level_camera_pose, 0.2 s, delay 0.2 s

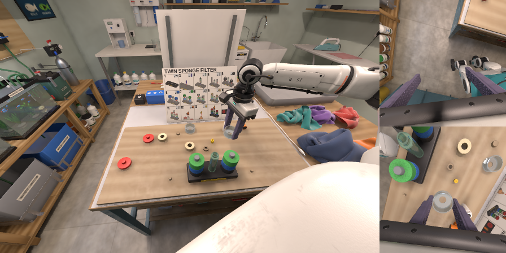R 179 408 391, 0 100 1, -33 -1 95, 54. L -371 246 -102, 0 100 0, 88 0 48, 128. Base. Head -29 44. Camera 1375, 0 70 72, 100 0 0
R545602348500600501467499595054 L407562225500600500588500548128 B500500500 E500500

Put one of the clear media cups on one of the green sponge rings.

R541590329500600501482499598044
